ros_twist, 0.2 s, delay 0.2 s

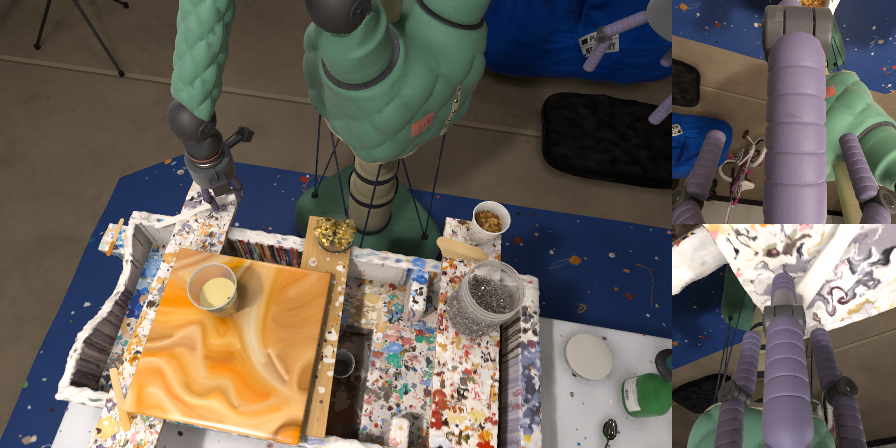R 88 -507 233, 1 0 -100, -64 -77 -1, 45. L 492 -60 641, 0 0 -100, 0 -100 0, 102. Camera 618 -604 1075, -36 26 -89, 57 82 1

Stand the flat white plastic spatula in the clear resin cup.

right_twist: {linear: {x: 0.000, y: 0.000, z: 0.000}, angular: {x: 0.00, y: 0.00, z: 0.00}}
right_gripper: {position: 0.045}
left_twist: {linear: {x: 0.000, y: 0.000, z: 0.000}, angular: {x: 0.00, y: 0.00, z: 0.00}}
left_gripper: {position: 0.102}
